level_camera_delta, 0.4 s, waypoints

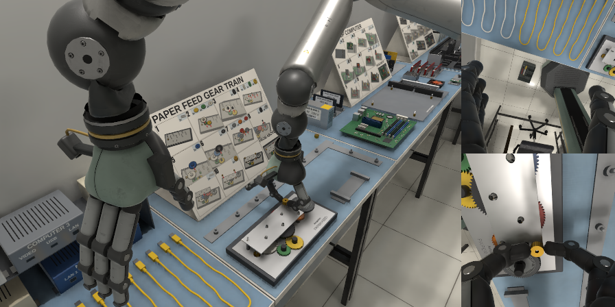R 107 571 630, 0 100 0, -71 0 71, 14, tips 0 -17 129, 23 102 129, 0 14 131, -23 103 129. L -115 306 285, 0 100 0, 49 0 87, 126, tips 0 76 145, 23 -74 147, 0 -74 147, -23 -74 147. Base. Camera 1426, -3 55 84, 100 5 0

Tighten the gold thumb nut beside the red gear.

R500500501500500500494t500501499i500496504m500496498r500496503 L500500500 B500500500
